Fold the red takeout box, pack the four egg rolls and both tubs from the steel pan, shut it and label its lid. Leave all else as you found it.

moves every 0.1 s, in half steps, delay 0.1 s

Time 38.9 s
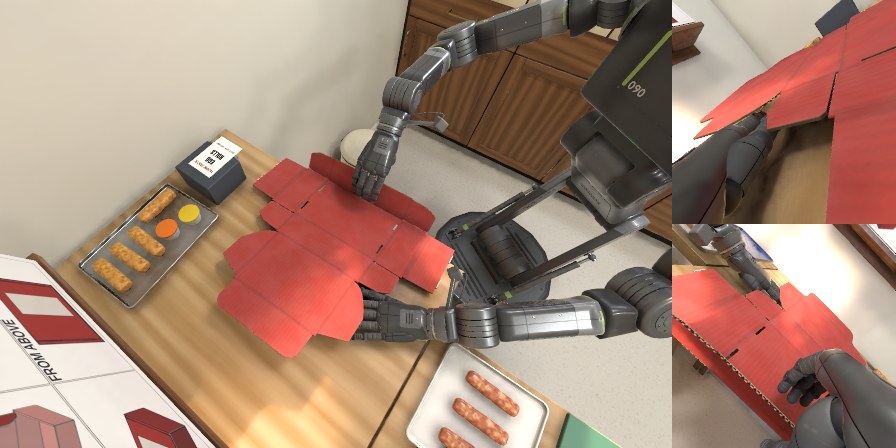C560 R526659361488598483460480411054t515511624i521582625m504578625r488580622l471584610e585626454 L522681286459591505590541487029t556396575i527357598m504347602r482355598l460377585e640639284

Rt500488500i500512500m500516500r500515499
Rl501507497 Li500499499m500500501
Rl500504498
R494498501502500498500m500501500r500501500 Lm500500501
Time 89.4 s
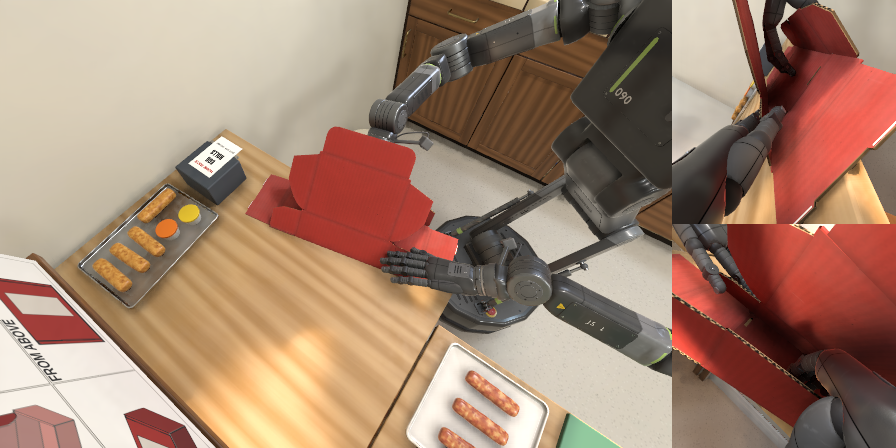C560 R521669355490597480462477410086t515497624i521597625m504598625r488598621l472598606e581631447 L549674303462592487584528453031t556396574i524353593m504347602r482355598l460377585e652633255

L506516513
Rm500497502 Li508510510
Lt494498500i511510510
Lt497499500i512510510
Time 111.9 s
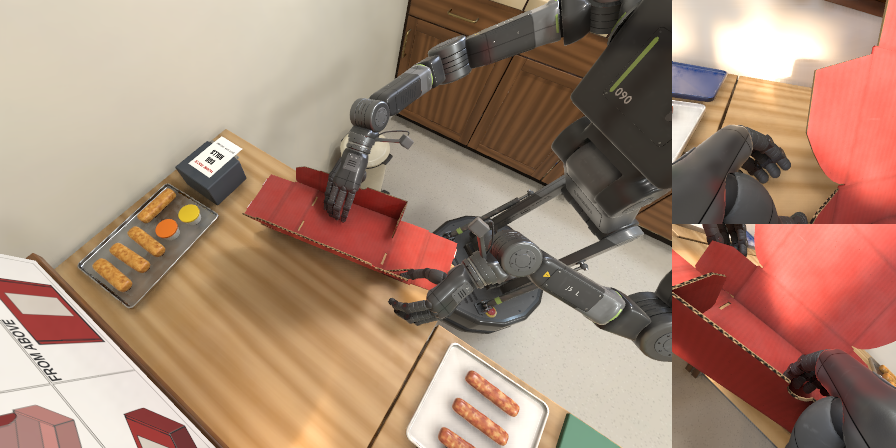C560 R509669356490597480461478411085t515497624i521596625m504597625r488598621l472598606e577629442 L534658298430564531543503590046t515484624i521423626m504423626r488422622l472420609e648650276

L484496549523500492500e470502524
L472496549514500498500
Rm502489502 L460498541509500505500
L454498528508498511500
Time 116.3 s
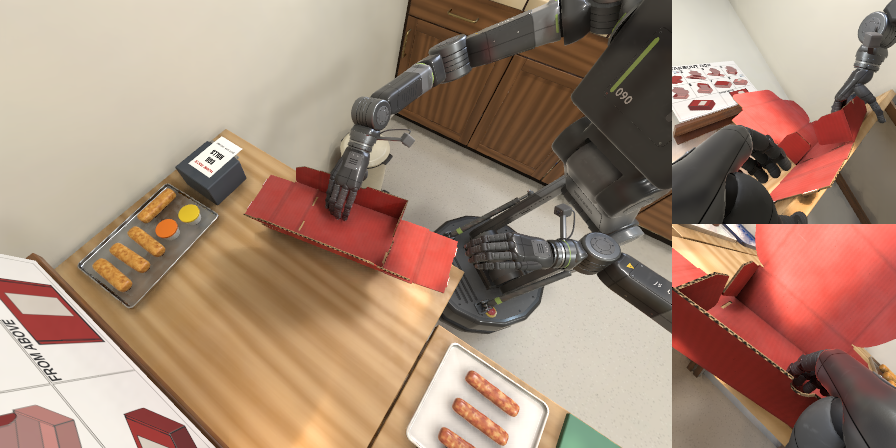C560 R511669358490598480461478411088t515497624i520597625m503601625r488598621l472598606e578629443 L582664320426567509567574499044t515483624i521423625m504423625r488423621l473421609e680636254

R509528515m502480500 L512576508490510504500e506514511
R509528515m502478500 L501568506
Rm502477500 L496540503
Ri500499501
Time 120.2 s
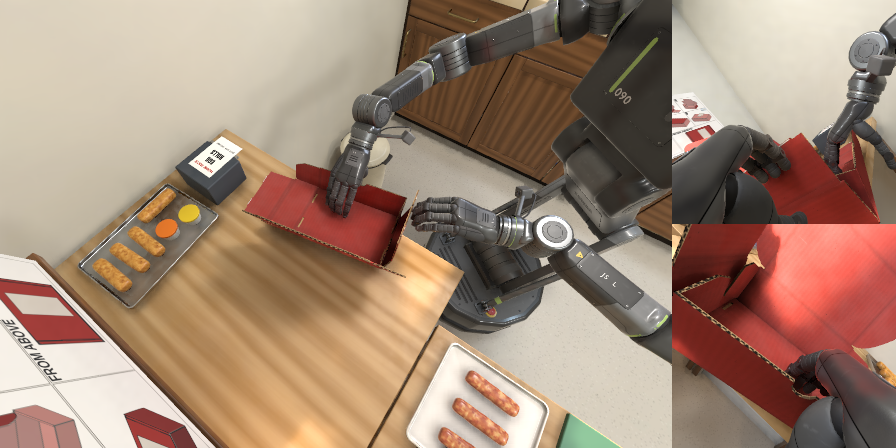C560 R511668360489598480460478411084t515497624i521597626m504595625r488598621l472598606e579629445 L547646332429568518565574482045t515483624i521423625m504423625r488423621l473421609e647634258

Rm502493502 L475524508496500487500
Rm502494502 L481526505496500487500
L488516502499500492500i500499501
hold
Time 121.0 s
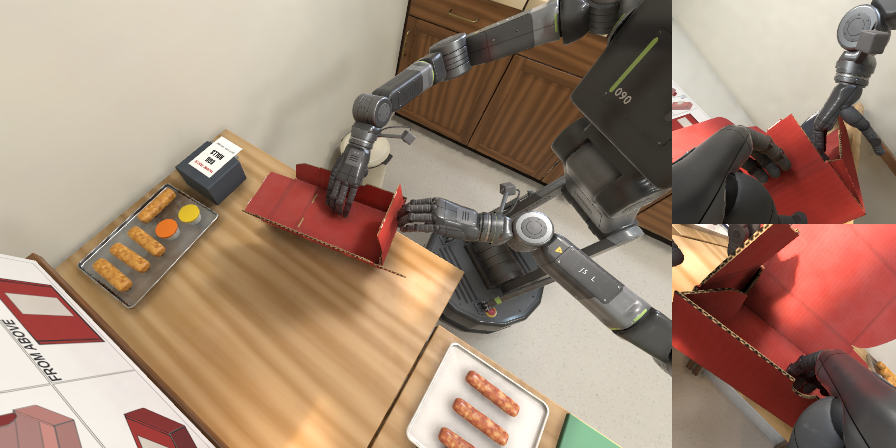C560 R511668360490598480460478411085t515497624i521597626m504596625r488598621l472598606e579629445 L543652333435574517572567480045t515483624i521423626m504423625r488423621l473421609e642633259

Rm502496502 Li501500500
hold
L496500501t500503500i500498500m500498500r500498500l500497500e494494499
L495490505t500504500i500496500m500497500r500497500l500496500e486486498
Rm502496503 L493480509499502496500i500495500e479482497
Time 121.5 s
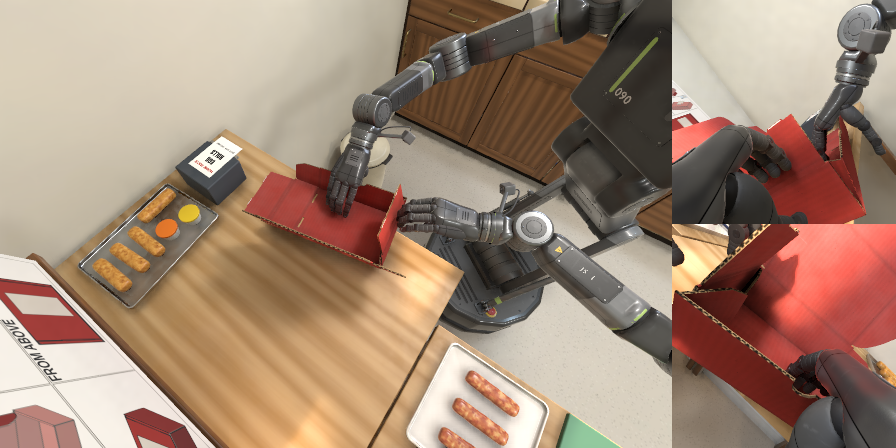C560 R511668360490598480460478411085t515497624i521597626m504596625r488598621l472598606e579629445 L543651333435574516572567481046t515484624i521424626m504422625r488422621l473419610e642632259

Rm502497503 L490472512499502494500i500494500e473476499
L488472512498500490500i500493500
L484474511498500486500
L481480509495500481500
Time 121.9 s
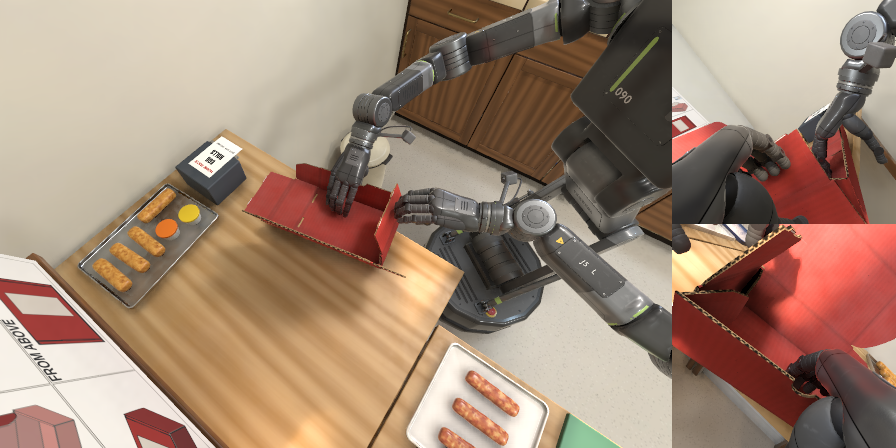C560 R511668360489598480460478411085t515497624i521597626m504596626r488598621l472598606e579629445 L542646336439578516575563480051t515487624i521420625m504420625r488420621l473417610e637628259

L475488508494500477500i500495500
Rm502497502 L473496511493500473500
L479508508494500475500
Rm501498502 L489520504494500479500
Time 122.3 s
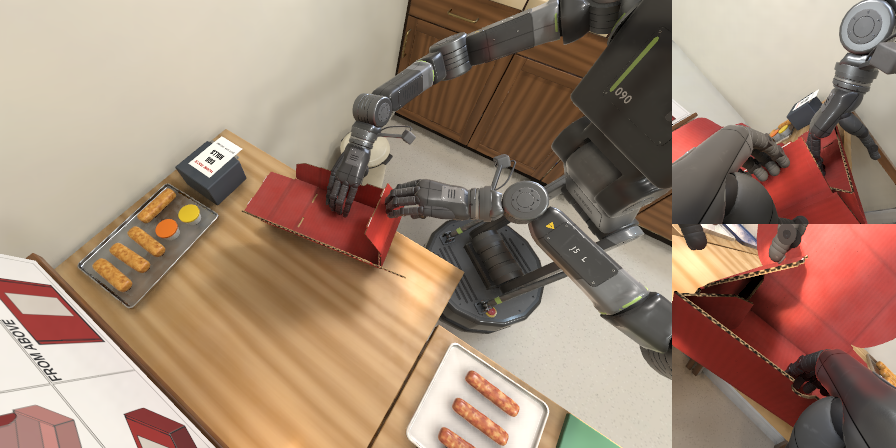C560 R511668360489597480460478411085t515497624i521597626m504596626r488598621l472598606e579629445 L538644338453587512584548477052t515487624i521419625m504420625r488420621l473417609e627619260

L498526498495500481500i501498500
L501526496495500483500i501502500
L501518496i501504500
Li500505500
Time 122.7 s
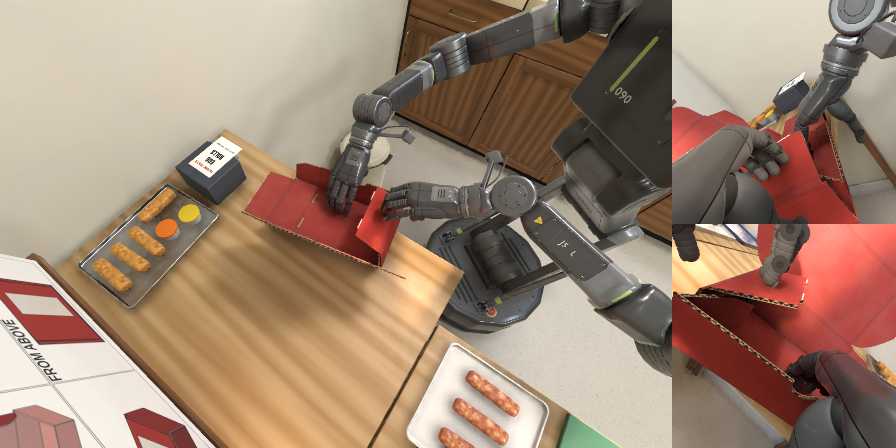C560 R511668360489597480460478411085t515497624i521597626m504596626r488598621l472598606e579629445 L538649338464593509590537476055t515487624i521414625m504420625r488420621l473417609e623615262

Rm501498501 Li500506500
Li500507500
L500500498i500507500
L501482496501500506500
L507462491504500513500i500505500e513492483
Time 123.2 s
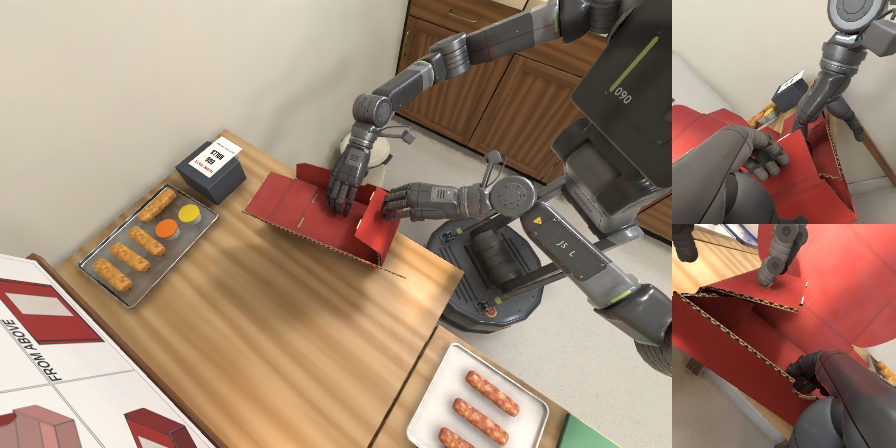C560 R511669360490598480460478411086t515497624i521597626m504597625r488598621l472598606e579629445 L539649338465593509590537476053t515487624i521418625m504420625r488420621l473417609e623614262

L522450484505500517500
Rm501498503 L537446477505500517500
L552450473i499498500
R508526499 L556452470500498500500
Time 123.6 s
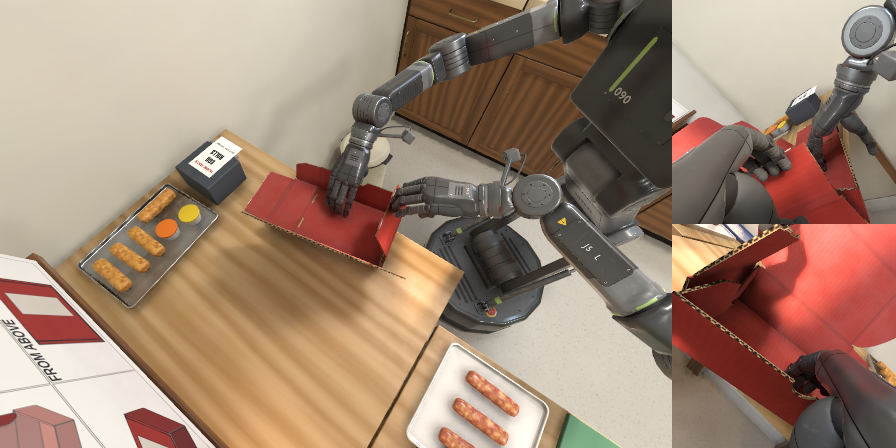C560 R511669360490598480460478411085t515497624i521597626m504597625r488598621l472598606e579629445 L543640335455588512585547477050t515487624i521424625m504420625r488420621l473417609e628613257

R508508499 L536452473499490482500i500497500
R506488499 L513454480498480464500i500497500
R501470504511500492500 L504454485496474452500
R494456513511502494500m501499500e478464502 L506454487493472450500e440426529
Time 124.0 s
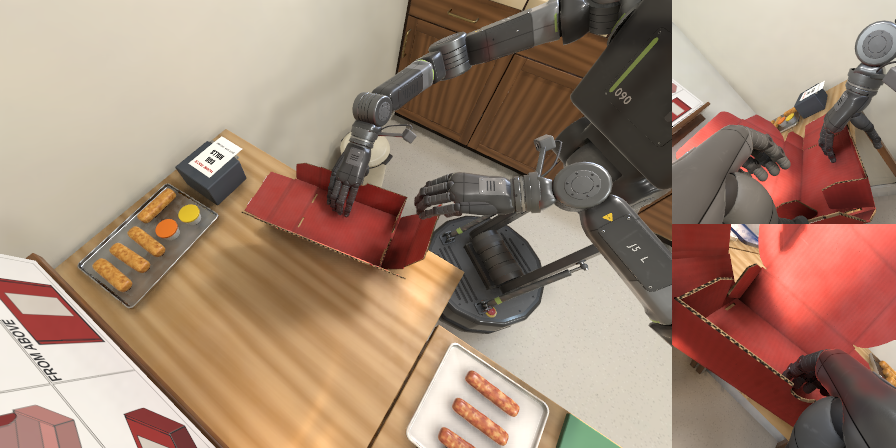C560 R512668360492598483460481410085t515497624i521597626m504597627r488598621l472598606e578628445 L551630330464593509591537483051t515487624i521421625m504420625r488420621l473417609e629606253

R492450522513502494500m500501498 L508454486493472450500e443428534
R492454526513504494500m499502498 L508456486494474454500
R495472517 L507472493497484472500
L504488497498494490500
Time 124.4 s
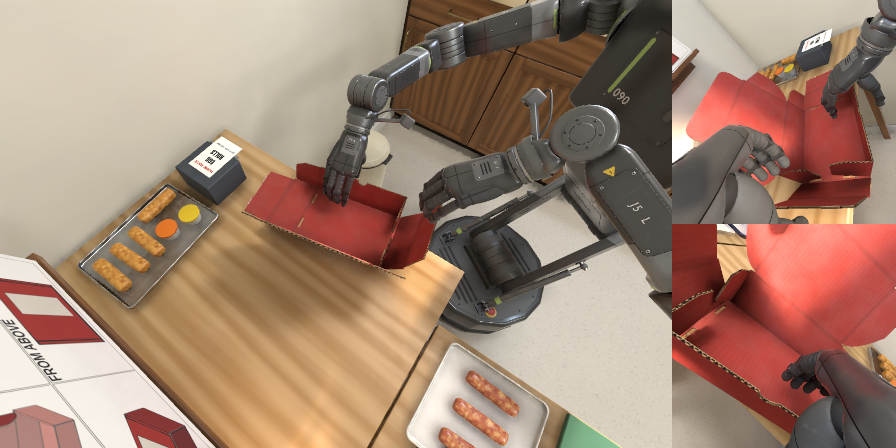C560 R509658365496600492457491410085t515497624i521597626m504596626r488598621l472598606e574620446 L553620326500600500600500504052t515487624i521420625m504420625r488420621l473417609e617590260

hold
hold
hold
hold
R504498497 L504498501
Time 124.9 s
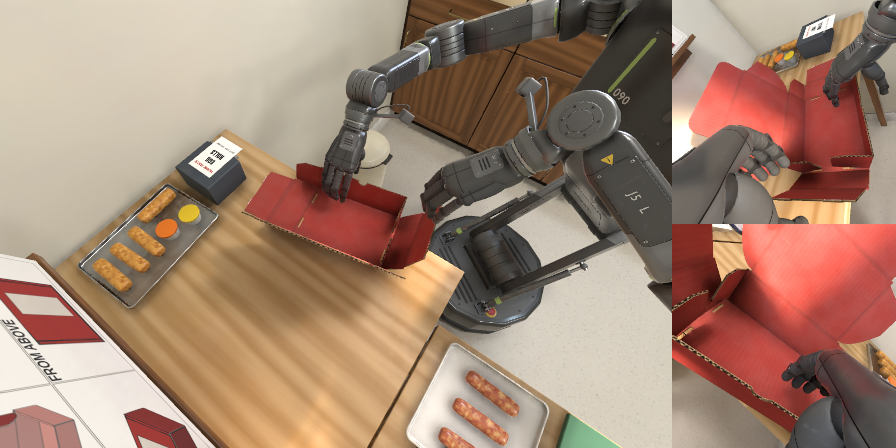C560 R509658365496600492457491410086t515497624i521597626m504597625r488598621l472598606e574620446 L554620326502600500600498505052t515487624i521420625m504420625r488420621l473417609e617590260

L506498501
hold
hold
hold
R502498502498500502500t500505500i500496500m500495500r500495500l500498501
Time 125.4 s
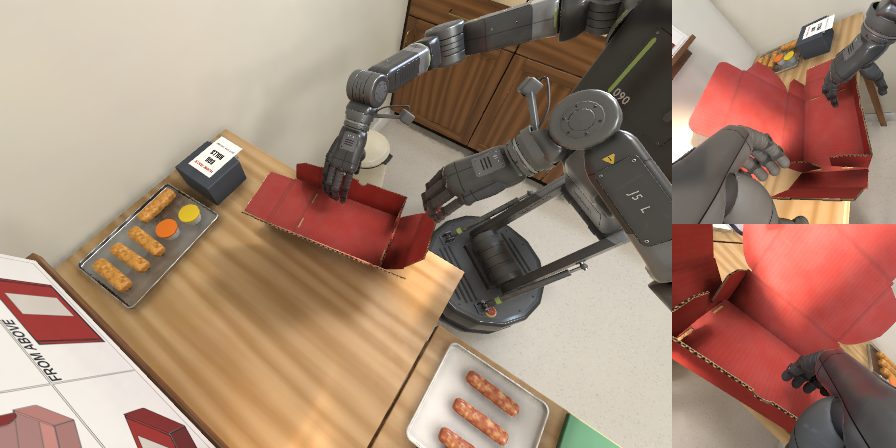C560 R509658365496600492457491410086t515497624i521597626m504597625r488598621l472598606e574620446 L554620326502600500600498505052t515487624i521420625m504420625r488420621l473417609e617590260

R505498503496498503500
R505498505t500505500i500496500m500495500r500495500l500498501
R503498504498500500500t500505500i500496500m500495500r500495500l500497501
Rt500505500i500496500m500495500r500495500l500496502
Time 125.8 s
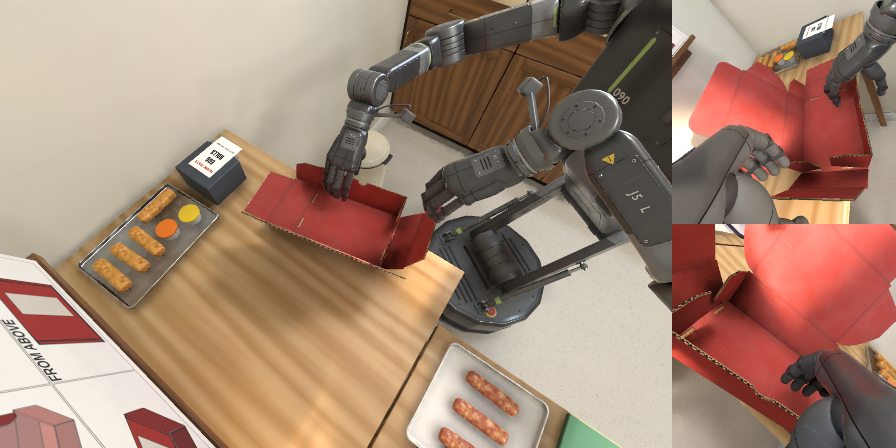C560 R510658365495599490458489410075t515502624i521593626m504592625r488592621l472596607e574621447 L554620326502600500600498505052t515487624i521420625m504420625r488420621l473417609e617590260

Rt500505500i500496500m500495500r500495500
Rt500504500i500496500m500495500r500495500l500495502
Rt500504500i500496500m500495500r500495500l500492501
Rt500504500i500496500m500495500r500495500
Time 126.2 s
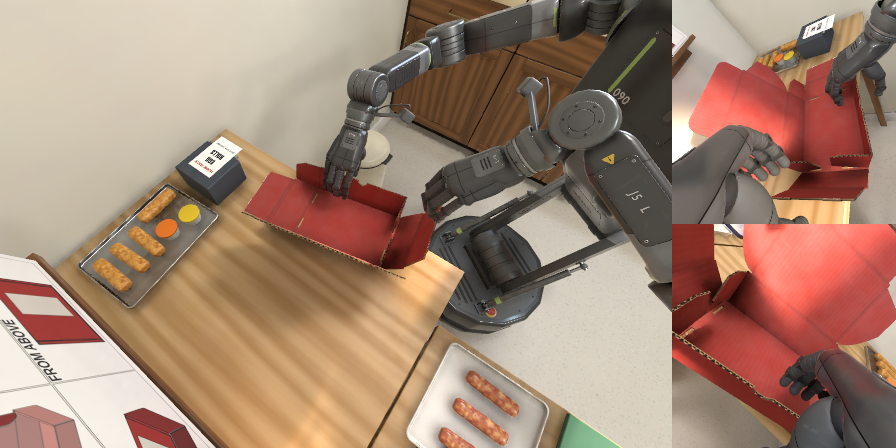C560 R510658365495599490458489410064t515507624i521587626m504585625r488586621l472590609e574621447 L554620326502600500600498505052t515487624i521420625m504420625r488420621l473417609e617590260

Rt500504500i500496500m500495500r500495500
Rt500504500i500496500m500495500r500495500l500496500
Rt500504500i500496500m500495500r500495500l500495500
Rt500504500i500495500m500495500r500495500l500495500
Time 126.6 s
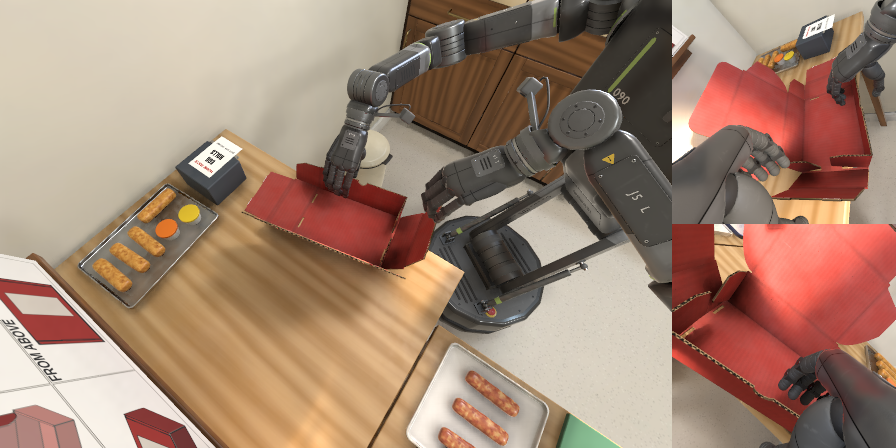C560 R510658365495599490458489410054t515512624i521582626m504579625r488580621l472583609e574621447 L554620326502600500600498505052t515487624i521420625m504420625r488420621l473417609e617590260

Rt500504500i500495500m500495500r500495500l500495500
Rt500504500i500495500m500495500r500495500l500495500
Rt500504500i500494500m500495500r500495500l500495500
Rt500504500i500494500m500495500r500495500l500495500
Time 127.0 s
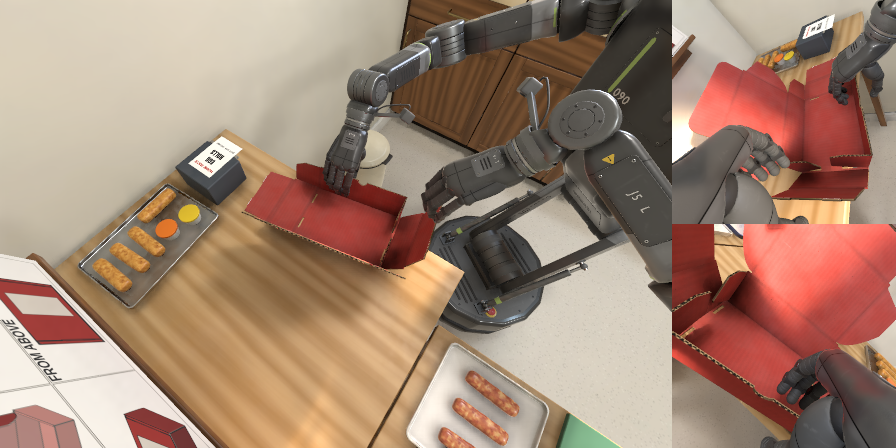C560 R510658365495599490458489410043t515517624i521577626m504573625r488574621l472576609e574621447 L554620326502600500600498505052t515487624i521420625m504420625r488420621l473417609e617590260

Rt500504500i500494500m500495500r500495500l500495500
Rt500505500i500494500m500495500r500495500l500495500
Rt500505500i500494500m500495500r500495500l500495500
Rt500505500i500494500m500495500r500495500l500495500
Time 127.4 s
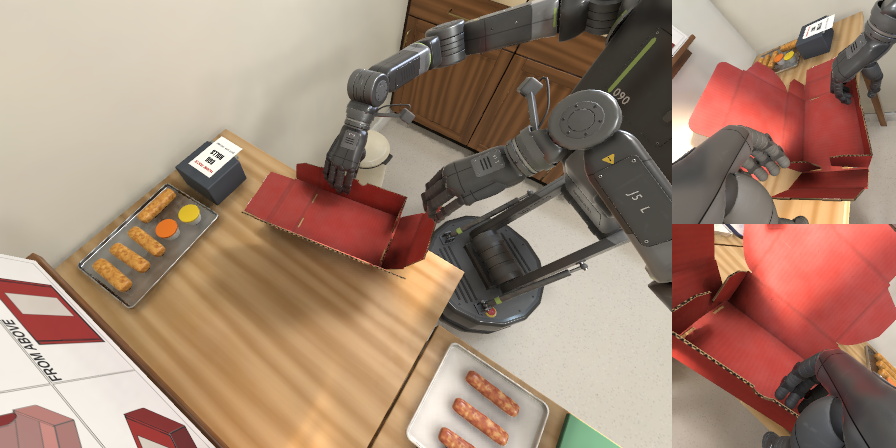C560 R510658365495599490458489410030t515522624i521568626m504566626r488567621l472569609e574621447 L554620326502600500600498505052t515487624i521420625m504420625r488420621l473417609e617590260

Rt500505500i500494500m500495500r500495500l501495500
Rt500505500i500494500m500495500r500495500l501495500
Rt500505500i500494500m500495500r500495500l500495500
Rt500505500i500493500m500494500r500495500l500495500
